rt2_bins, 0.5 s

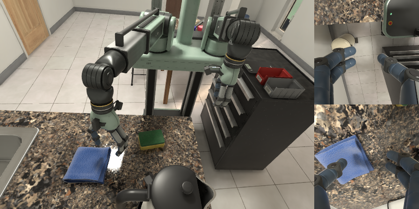R 650 -331 999, 18 3 -98, 40 91 10, 69, tips 0 -44 146, 12 43 147, -12 42 147. L 490 52 1084, 0 0 -100, -99 11 0, 37, tips 0 28 145, 12 -26 146, -12 -27 147. Camera 974 -220 1503, -72 7 -69, 2 100 8

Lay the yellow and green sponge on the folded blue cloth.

0 108 164 131 130 140 68 111 128 128 128 128 128 128 128 128 128 128 128 128 128 128 128 180 128 128 128 128 128 128 128 128 128
